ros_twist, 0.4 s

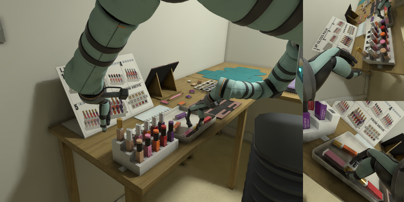R 395 -174 26, 4 15 -99, 96 -27 0, 21, tips 13 22 104, 18 56 106, 3 57 105. L 567 194 173, 0 0 -100, -46 89 0, 21, tips 13 -22 104, 18 -56 105, 4 -56 105. Base. Camera 224 652 466, 37 -85 -37, -92 -40 0

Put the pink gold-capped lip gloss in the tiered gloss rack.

right_twist: {linear: {x: 0.017, y: -0.005, z: -0.002}, angular: {x: 0.00, y: 0.00, z: 0.20}}
right_gripper: {position: 0.021}
right_thumb: {thumb_x: 0.000, thumb_y: 0.000, thumb_z: 0.000}
right_index: {index_x: 0.000, index_y: 0.000, index_z: 0.000}
right_middle: {middle_x: 0.000, middle_y: 0.000, middle_z: 0.000}
left_twist: {linear: {x: 0.000, y: 0.000, z: 0.000}, angular: {x: 0.00, y: 0.00, z: 0.00}}
left_gripper: {position: 0.022}
left_thumb: {thumb_x: 0.000, thumb_y: 0.000, thumb_z: 0.000}
left_index: {index_x: 0.000, index_y: 0.000, index_z: 0.000}
left_middle: {middle_x: 0.000, middle_y: 0.000, middle_z: 0.000}
cmd_vel: {linear: {x: 0.000, y: 0.000}, angular: {z: 0.000}}
